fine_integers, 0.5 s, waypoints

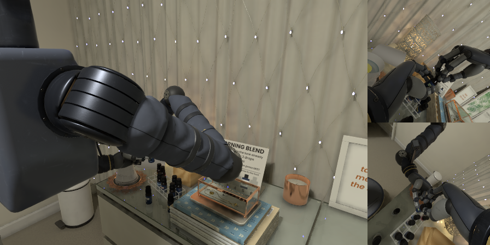R 441 42 214, 0 0 -100, -10 99 0, 11, tips 15 33 124, 24 56 125, 6 61 125, -10 43 56, -22 42 51. L 441 51 172, 44 -90 -2, -90 -44 -1, 18, tips 15 -30 124, 24 -63 126, 6 -63 125, -10 -43 56, -22 -42 51. Base. Camera -145 -527 545, 78 55 -28, 57 -82 -1
44119,4246,21445,-1603,31332,-7,1067,1472,3254,12408,2404,5553,12458,602,6090,12480,-980,4283,5576,-2192,4170,5105,44145,5064,17155,15536,-9811,15213,1816,1509,-3012,12417,2389,-6337,12558,605,-6318,12520,-982,-4281,5617,-2183,-4171,5098,0,0,0

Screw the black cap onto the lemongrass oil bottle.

44111,4228,21423,-1601,31350,-36,0,1551,5677,11508,2236,4867,12207,536,4525,11718,-992,4262,5576,-2143,4131,5165,44144,5051,17145,15507,-9824,15235,297,1868,-5518,11519,2216,-5079,12139,591,-5226,12080,-992,-4303,5613,-2115,-4093,5160,0,0,4
